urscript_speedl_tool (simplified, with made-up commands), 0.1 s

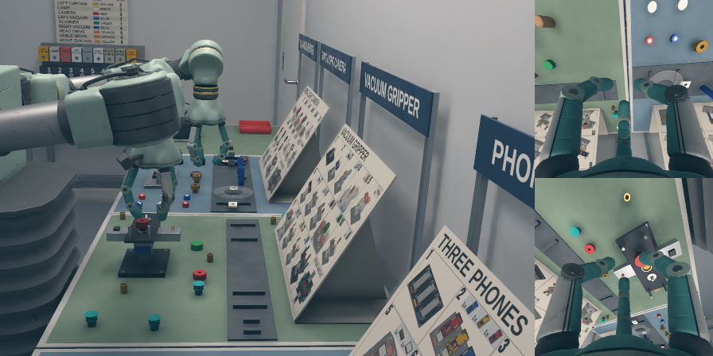R -197 389 1069, 0 100 -1, -56 0 83, 38, tips 0 -23 146, 31 16 149, -20 12 147. L -138 374 1406, 0 100 0, -50 0 87, 35, tips 0 25 147, 23 -13 146, -22 -13 146. Base. Camera 523, 1 28 96, 100 -4 0

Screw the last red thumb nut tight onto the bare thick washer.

right: speedl(in_tool([-0.095, -0.154, 0.083, -0.01, 0.01, -0.61]), a=5)
right: rq_move(202)
right: set_thumb([0.000, 0.000, 0.000])
right: set_index([-0.010, -0.007, 0.000])
right: set_middle([0.000, 0.000, 0.000])
left: speedl(in_tool([0.000, 0.000, 0.000, 0.00, 0.00, 0.00]), a=5)
left: rq_move(190)
left: set_thumb([0.000, 0.000, 0.000])
left: set_index([0.000, 0.000, 0.000])
left: set_middle([0.000, 0.000, 0.000])
set_base([0.000, 0.000, 0.00])
